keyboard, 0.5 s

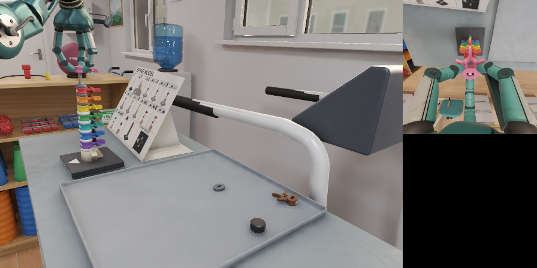R -335 73 779, 0 100 1, 13 1 -99, 26, tips 0 -22 153, 20 12 153, -16 9 152. Base. Camera 1231, 1 31 95, 100 -4 0

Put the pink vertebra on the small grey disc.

> d1 f9 x15 index -1 0 -1
